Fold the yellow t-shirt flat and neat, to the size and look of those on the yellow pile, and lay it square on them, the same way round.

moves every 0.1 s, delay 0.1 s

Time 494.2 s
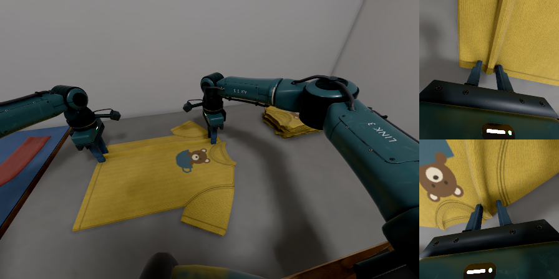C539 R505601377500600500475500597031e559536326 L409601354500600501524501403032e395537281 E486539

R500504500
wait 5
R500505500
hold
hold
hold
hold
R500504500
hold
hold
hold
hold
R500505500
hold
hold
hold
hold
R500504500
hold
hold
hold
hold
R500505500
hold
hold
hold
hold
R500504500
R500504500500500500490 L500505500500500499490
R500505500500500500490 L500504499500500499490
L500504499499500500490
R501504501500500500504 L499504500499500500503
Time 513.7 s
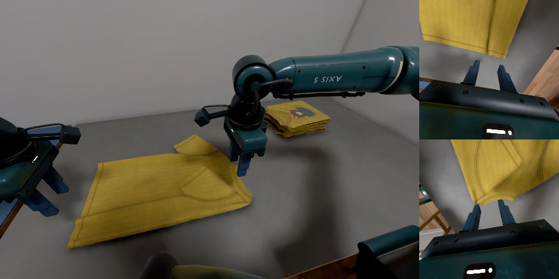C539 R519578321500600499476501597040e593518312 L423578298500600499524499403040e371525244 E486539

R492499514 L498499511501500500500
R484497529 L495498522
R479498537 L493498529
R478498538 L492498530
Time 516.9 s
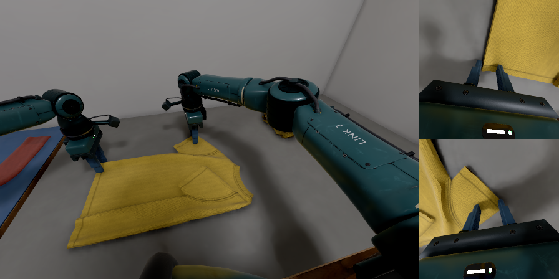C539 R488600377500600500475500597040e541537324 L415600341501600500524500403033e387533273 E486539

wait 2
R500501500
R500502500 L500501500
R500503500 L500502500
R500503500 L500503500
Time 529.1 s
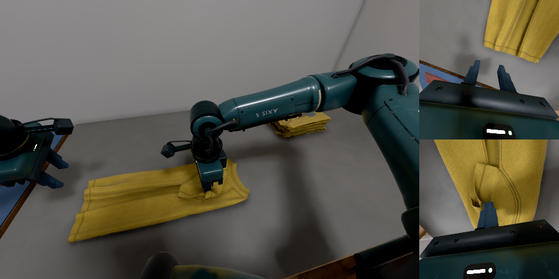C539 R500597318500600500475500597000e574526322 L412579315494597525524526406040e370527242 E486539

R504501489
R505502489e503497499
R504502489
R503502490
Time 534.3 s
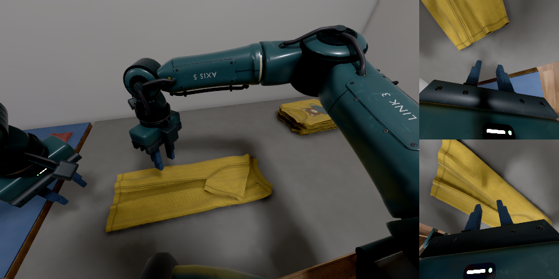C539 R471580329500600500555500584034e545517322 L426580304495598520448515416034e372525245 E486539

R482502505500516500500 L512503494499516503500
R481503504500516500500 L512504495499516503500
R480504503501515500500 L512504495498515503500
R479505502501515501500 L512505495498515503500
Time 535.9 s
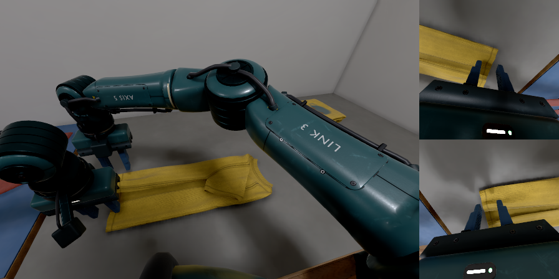C539 R438589329500600500597500525034e510526310 L444589298496599517403500474034e379525260 E486539

L501500500
hold
hold
hold
R500504500 L500504500
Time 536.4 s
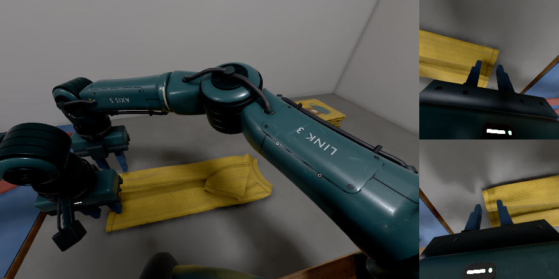C539 R437589329500600500597500524034e510526310 L445589298496598517403500476034e379525260 E486539

R500508500 L500509500
R500513500 L500513499
R499514500 L500514499
R499515501 L500514499
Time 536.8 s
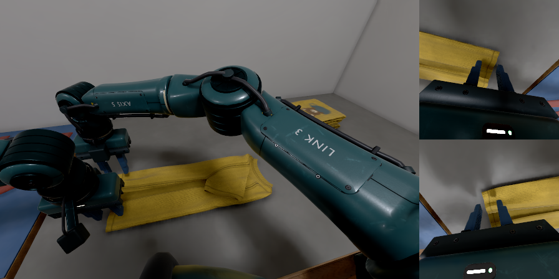C539 R437593329500600500597500524034e509529310 L445593298496598517403500476034e379527261 E486539

R500514501 L500514500
R500513500 L500513500
R500510500 L500510500500499499500
R500506500 L500505500
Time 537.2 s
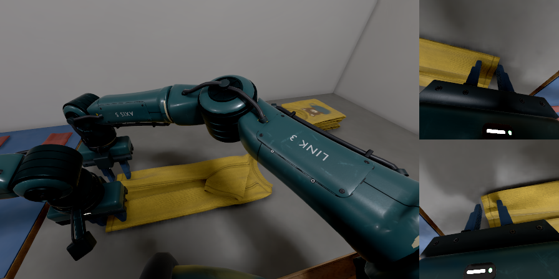C539 R437599329500600500597500524034e509532310 L445599298496598517403500476034e379530261 E486539

L500502500500500500500
hold
L500500500
R500500500
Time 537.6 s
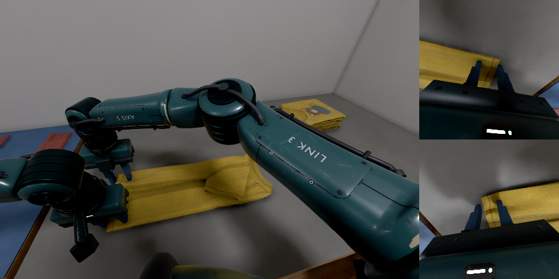C539 R437600329500600500597500524034e509532310 L445599298496599517403500476034e379531261 E486539

R500502500 L500501500
R500503500 L500502500
R500504500 L500503500
R500503500 L500503501
R500504500 L500503501
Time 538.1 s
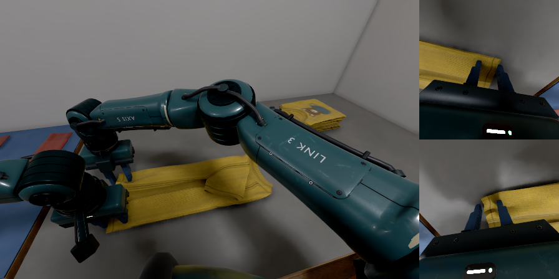C539 R437601329500600500597500524034e509532310 L445600298496598517403500476034e379531262 E486539

R500504500 L500503500
R500504500
hold
L500503500
R500504500500500500494 L500503500500500500490
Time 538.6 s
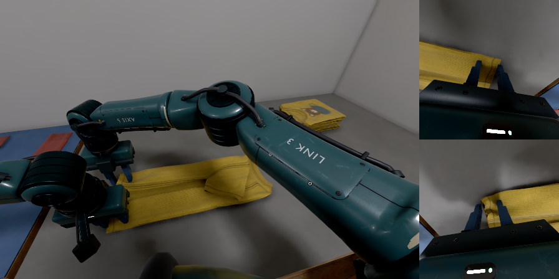C539 R437601329500600500597500524034e509533310 L445601298496598517403500476034e379531262 E486539

L500503500500500500490
L500503500499500500490
R499503500500500500497 L499503500499500500503
hold
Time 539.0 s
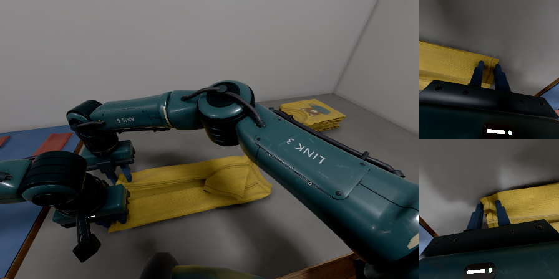C539 R437601329501600501597499524025e508533310 L445601298496599517403500476024e379531262 E486539

hold
R498504499499500501492 L500502500500500500490
L500502500500500500490
L499503500500500500496
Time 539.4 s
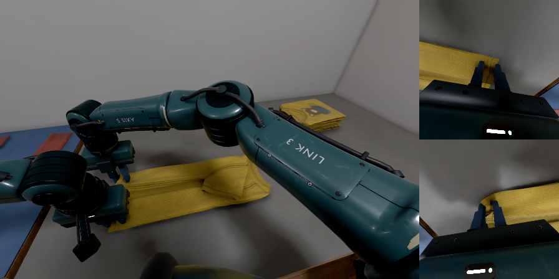C539 R437601329501600500597499524018e508533310 L445600298496598517403500476017e379531262 E486539

R499503499500500501503 L499503500500500500503
R499503499500500501494 L499503500500500500492
R500504500499500500490 L500503500499500500490
R500504500499500500490 L500503500499500500490
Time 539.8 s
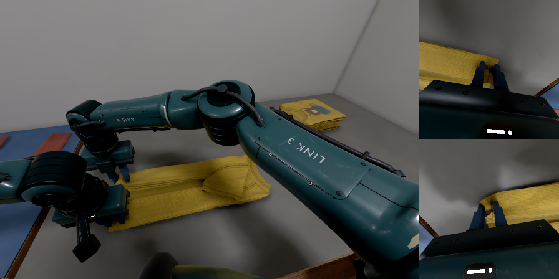C539 R437601329500600501597499524012e509533310 L445601298496598517403500476011e379532262 E486539

L499503500500500500503
R498504499500500500503
hold
R499504499500500500493 L500503500499500500493
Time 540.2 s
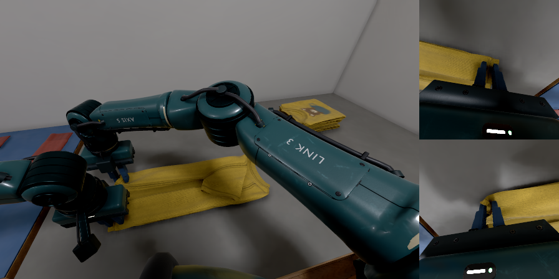C539 R437601329501600501597499524014e508533310 L445601298496598517403500476014e379532262 E486539

R499504499499499501493 L500503500499500500493
hold
R499504500500500500503 L499503500500500500504
R499503500500500500495 L499503500500500500495
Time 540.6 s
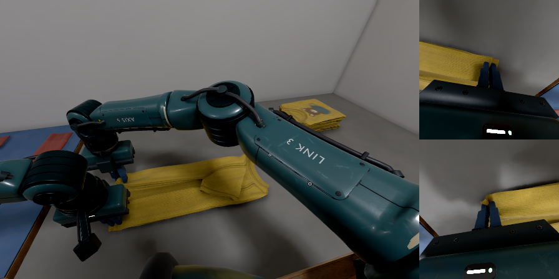C539 R437601329500600500597500524008e508533310 L445601298496598517403500476006e379532262 E486539

R500504500
hold
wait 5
R500497500 L500497499
R501491500499501501500 L501490499499501501500
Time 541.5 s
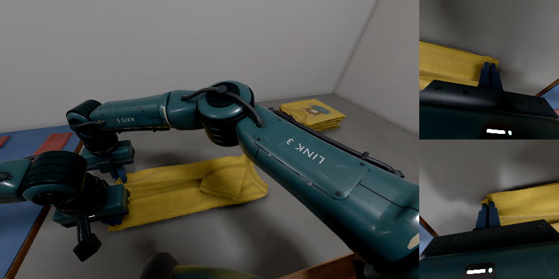C539 R437601329500600500597500524003e509532310 L445600298496598517403500476002e379531262 E486539

R503485501 L502484500
R505480501 L504481501500500501500
R505478501500500501500 L506479502
R507478501500500502500 L508478502500500501500
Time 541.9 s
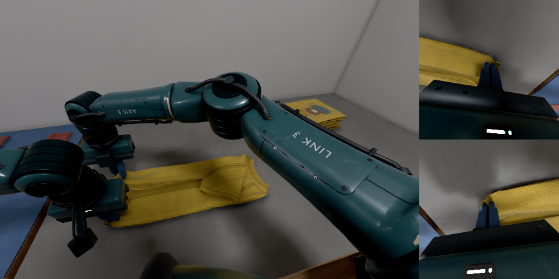C539 R439594329499600500597501524003e512528312 L446594298495599516403499476002e380527263 E486539

R510477503499500502500 L509478502499500502500
R512477503499500502500 L511478503499500502500
R513478504499500502500 L513478504500500502500
R514479503499500502500 L515479503500500502500
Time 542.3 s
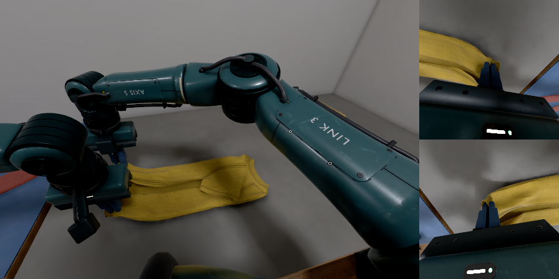C539 R443584330496600499597504523003e519522315 L450584300493598516403496476002e385522267 E486539

R516480504499500502500 L516481503499500502500e516483513
R516482504500500502500 L516483504499500502500
R516485504500500502500 L516485504
R515487504 L516487504500500502500
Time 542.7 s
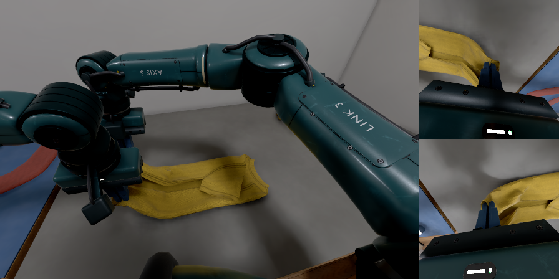C539 R449577332494600499597507523003e526518317 L456577301490598515403494476002e390517272 E486539

R514489504499500501500 L514489504
R512492503499500501500 L512492503500500501500
R507496502 L507496502
hold
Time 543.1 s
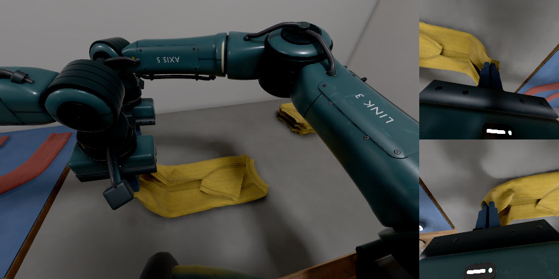C539 R455572333492600498597509523003e533515319 L463572302488598515403492476002e397513277 E486539

R500500500
hold
R500500500500500501500
hold
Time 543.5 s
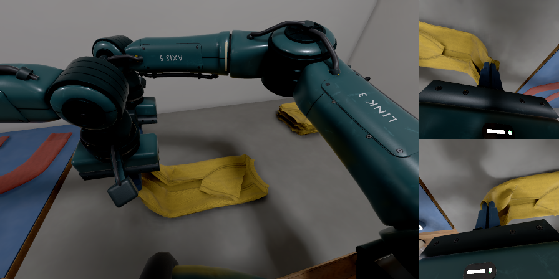C539 R455572334492600498597508523003e534515319 L463572303488598515403492476002e397513277 E486539

hold
B500498500
B500495500
B500490500
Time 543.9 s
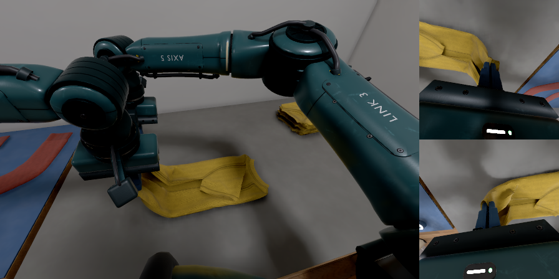C539 R455572334491600498597509523003e534515319 L463572303488598515403492476002e397513277 E486539

B500484500
B500479500
B500475500
B500471500
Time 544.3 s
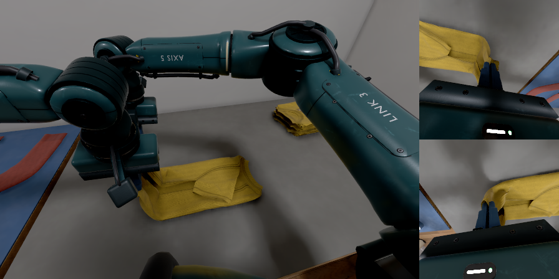C539 R455572334491600498597509523003e535515319 L463572303488598515403492476002e398513277 E486539

B500468499
B500465499
B500464500
B500463500
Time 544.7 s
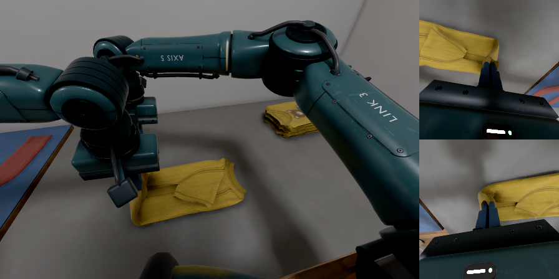C539 R455572334491600498597509523003e536515319 L463572303488598515403492476002e399513277 E486539

B500462500
B500463500
B500464500
B500467499
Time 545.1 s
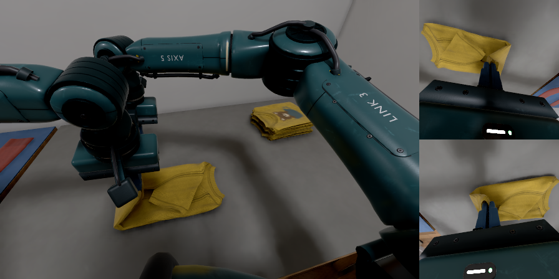C539 R455572334491600498597509523003e535515319 L463572303488598515403492476002e399513277 E486539

B500469499
B500473500
B500477500
B500481500
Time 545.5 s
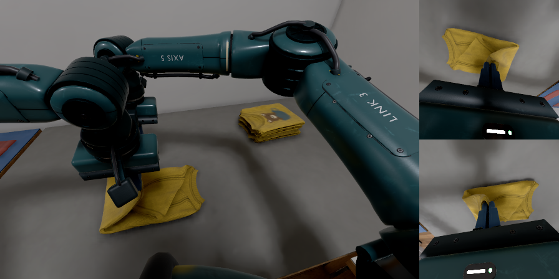C539 R455572334491600498597509523003e534515319 L463572303488598515403492476002e397513276 E486539

B500486500
B500491500
hold
hold
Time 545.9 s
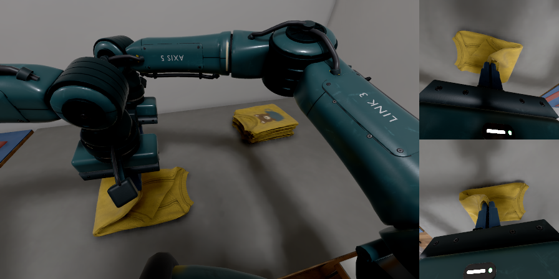C539 R455572334491600498597509523003e534515319 L463572303488598515403492476002e397513276 E486539

hold
hold
hold
R503503500500500502500 L503503501500500502500
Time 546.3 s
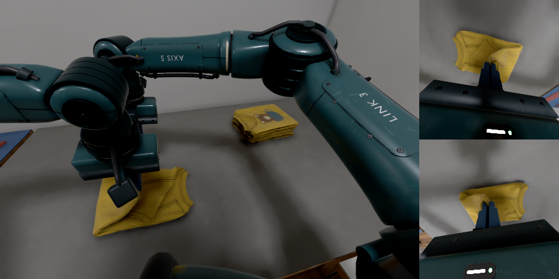C539 R455572334491600498597509523003e534515319 L463572303488598515403492476002e397513277 E486539

R505506501499500503500 L506506501499499504500
R508508502499500505500 L508508501499499505500
R508509502499499506500 L508509501499500506500
R509510502498500507500 L509510502498500506500
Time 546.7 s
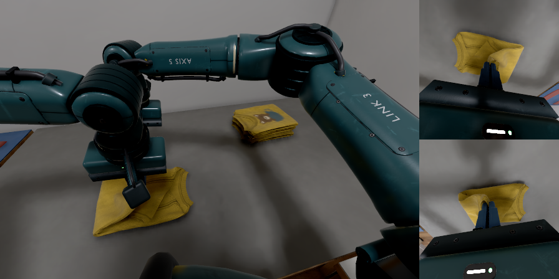C539 R457574334487599497596513523003e538516320 L465574303483598514404487475002e401513280 E486539

R509511502498500507500 L510512502498499506500
R509513502498500507500 L510513502498499507500
R509513501498500508500 L509514501498500508500
R509514502498500508500 L509514501498499508500
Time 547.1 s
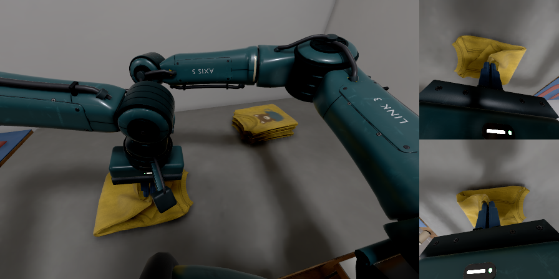C539 R461580335476597494594524523003e550521324 L469579304472595511406476475002e413513287 E486539

R508514502498500508500 L509515502499499508500
R507515501498500508500 L508515502499500507500
R507515501498500508500 L507515501498500507500
R507515501498500507500 L507515501498499507500
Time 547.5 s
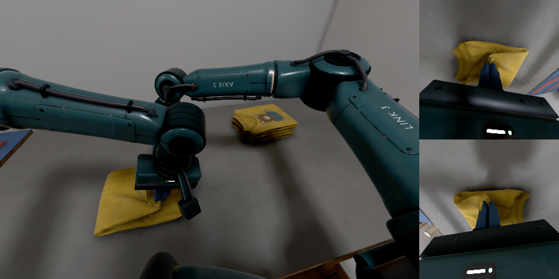C539 R465585335466594492591535523003e557526325 L472585305463592509410466474002e421515291 E486539

R506514502498500507500 L506515501498499507500
R505513501498500507500 L505513500499500507500
R504512501498500506500 L504512500499500506500
R503511500499500505500 L504511500499499505500
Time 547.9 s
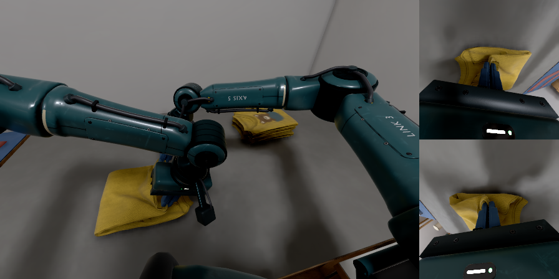C539 R467591336457590489587544521003e564532325 L475591305453588506414456475002e430519294 E486539

R503509501499500504500 L503509500499499504500
R502505501499500503500 L502505500
hold
hold
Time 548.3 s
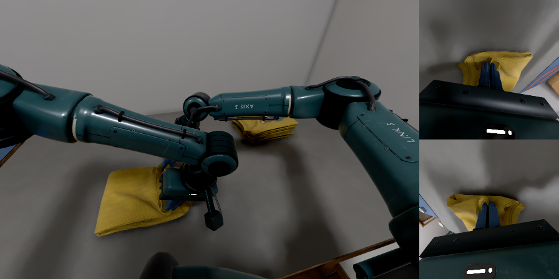C539 R468595336452587488584550521003e568536325 L476595305448585505417451474002e435521296 E486539

hold
R502500500501500500514 L502501501499500501515
R504500501501500500521 L505501502499500501522
R507500502 L507500502
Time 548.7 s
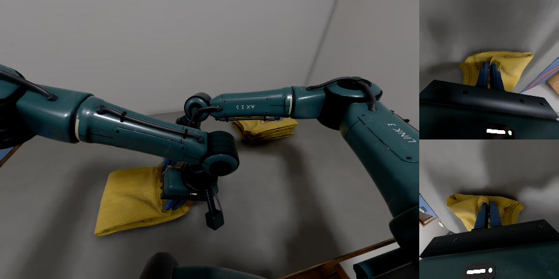C539 R469595336452587488584550521016e568536325 L477595305447585504417450475016e436522296 E486539

R508499502500500500516 L508499502500500500517
R508498501500500499500 L508498502500500499500
R508496502500500498504 L508496502500500498504
R508492502501500496500 L508492502501500496500
